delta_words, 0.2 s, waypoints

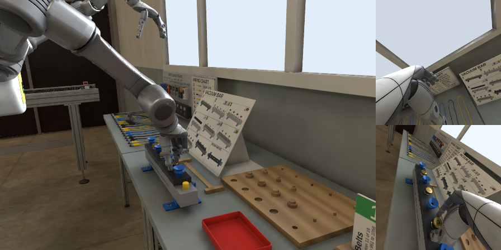R -59 323 814, 1 100 1, 33 -1 94, 21, tips 14 24 134, 16 77 135, 7 47 80, -11 43 71. L -159 -91 1338, 0 100 0, -84 0 -54, 104, tips 9 10 133, 25 -112 135, 6 -113 135, -11 -113 131. Camera 415, -1 24 97, 100 5 0

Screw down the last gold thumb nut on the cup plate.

R right 0 tipaway 0 close 1t500500500i500500500m500500500r500500500 L right 0
